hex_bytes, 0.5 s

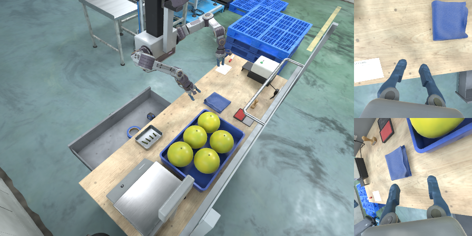R 209 1006 1004, 61 79 3, -58 47 -67, 58. L 426 972 1333, 18 94 -30, -86 0 -51, 27. Base. Camera 2069, 6 79 62, 100 -7 0

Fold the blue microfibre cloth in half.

7AC715B968F05F785345A800800800800800800A04800800800
